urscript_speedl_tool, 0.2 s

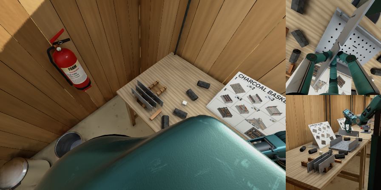R 514 642 12, 1 100 -2, -71 2 71, 0, tips 0 -11 152, 5 3 153, -5 3 151. Base. Camera 806, 0 86 52, 100 0 0

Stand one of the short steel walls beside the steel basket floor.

speedl(in_tool([0.007, -0.085, 0.030, 0.01, 0.00, 0.14]), a=5)
rq_move(213)
set_thumb([0.000, 0.000, 0.000])
set_index([0.000, 0.000, 0.000])
set_middle([0.000, 0.000, 0.000])
set_base([0.000, 0.000, 0.00])
